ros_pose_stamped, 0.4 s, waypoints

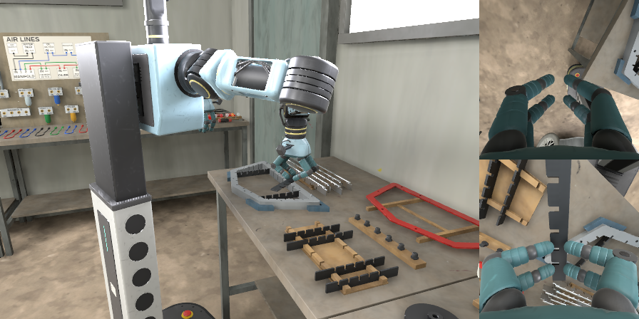R 306 -296 113, 0 0 -100, -25 97 0, 11, tips 19 -14 108, 19 14 108, -19 14 109, -19 -14 108. L 402 326 164, 0 0 -100, 0 -100 0, 13, tips 19 14 131, 19 -14 131, -19 -14 131, -19 15 131. Base. Camera -394 -935 467, 59 75 -29, 78 -62 -2
right_pose: {position: {x: 0.3064, y: -0.2959, z: 0.1135}, orientation: {x: -0.128, y: 0.992, z: -0.001, w: 0.000}}
right_gripper: {position: 0.0115}
right_thumb: {thumb_x: 0.0185, thumb_y: -0.0139, thumb_z: 0.1080}
right_index: {index_x: 0.0186, index_y: 0.0138, index_z: 0.1081}
right_middle: {middle_x: -0.0186, middle_y: 0.0135, middle_z: 0.1088}
right_ring: {ring_x: -0.0186, ring_y: -0.0140, ring_z: 0.1084}
left_pose: {position: {x: 0.4019, y: 0.3257, z: 0.1641}, orientation: {x: 1.000, y: 0.000, z: -0.001, w: 0.000}}
left_gripper: {position: 0.0127}
left_thumb: {thumb_x: 0.0186, thumb_y: 0.0144, thumb_z: 0.1312}
left_index: {index_x: 0.0186, index_y: -0.0145, index_z: 0.1313}
left_middle: {middle_x: -0.0186, middle_y: -0.0145, middle_z: 0.1313}
left_ring: {ring_x: -0.0186, ring_y: 0.0145, ring_z: 0.1313}
base: {forward: 0.0000, left: 0.0000, turn_left: 0.000}

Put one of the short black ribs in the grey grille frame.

right_pose: {position: {x: 0.3308, y: -0.2565, z: 0.1199}, orientation: {x: -0.417, y: 0.909, z: -0.001, w: 0.001}}
right_gripper: {position: 0.0000}
right_thumb: {thumb_x: 0.0185, thumb_y: -0.0108, thumb_z: 0.1062}
right_index: {index_x: 0.0186, index_y: 0.0089, index_z: 0.1051}
right_middle: {middle_x: -0.0186, middle_y: 0.0066, middle_z: 0.1046}
right_ring: {ring_x: -0.0186, ring_y: -0.0080, ring_z: 0.1044}
left_pose: {position: {x: 0.4015, y: 0.3257, z: 0.1643}, orientation: {x: 1.000, y: 0.000, z: -0.001, w: 0.000}}
left_gripper: {position: 0.0124}
left_thumb: {thumb_x: 0.0186, thumb_y: 0.0141, thumb_z: 0.1308}
left_index: {index_x: 0.0186, index_y: -0.0145, index_z: 0.1314}
left_middle: {middle_x: -0.0186, middle_y: -0.0145, middle_z: 0.1314}
left_ring: {ring_x: -0.0186, ring_y: 0.0146, ring_z: 0.1314}
